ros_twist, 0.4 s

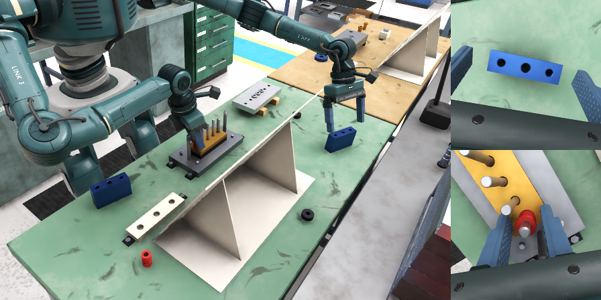R 369 40 65, 11 25 -96, 93 -36 1, 32. L 664 364 88, 38 -16 -91, -40 -92 0, 110. Base. Camera 858 -526 644, -44 64 -63, 80 60 5

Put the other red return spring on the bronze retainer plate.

right_twist: {linear: {x: 0.011, y: -0.027, z: 0.119}, angular: {x: 0.00, y: 0.00, z: -0.02}}
right_gripper: {position: 0.046}
left_twist: {linear: {x: 0.000, y: 0.000, z: 0.000}, angular: {x: 0.00, y: 0.00, z: 0.00}}
left_gripper: {position: 0.110}
cmd_vel: {linear: {x: 0.000, y: 0.000}, angular: {z: 0.000}}
